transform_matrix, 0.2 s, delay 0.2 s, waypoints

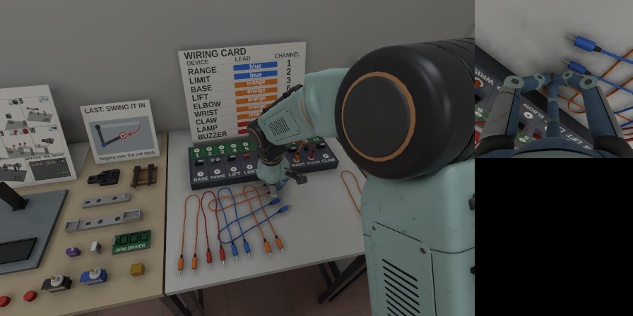R 463 -4 21, 4 -21 -98, -15 97 -21, 3, tips 0 -13 144, 7 2 140, -7 2 140. Base. Camera 61 195 598, 69 -13 -72, -19 -98 0
matrix: -0.988 -0.151 0.040 0.463 -0.156 0.966 -0.206 -0.004 -0.007 -0.210 -0.978 0.021; gripper: 0.003; thumb: 0.000 -0.013 0.144; index: 0.007 0.002 0.140; middle: -0.007 0.002 0.140
base: 0.000 0.000 0.000

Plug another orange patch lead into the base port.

matrix: -0.988 -0.151 0.037 0.463 -0.156 0.965 -0.211 -0.005 -0.004 -0.214 -0.977 0.011; gripper: 0.028; thumb: 0.000 -0.019 0.147; index: 0.021 0.013 0.148; middle: -0.022 0.013 0.148
base: -0.001 0.000 0.000
